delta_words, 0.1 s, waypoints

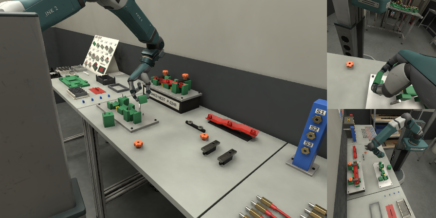R -80 318 807, 26 91 -33, -93 14 -34, 17, tips 15 25 124, 15 68 125, 6 45 63. Base. Camera 445, 1 42 91, 100 -3 0

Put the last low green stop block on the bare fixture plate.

R left 21 down 1 away 11 ccw 10 tipleft 7 close 15t501517496i502484496m500499501 B499500500
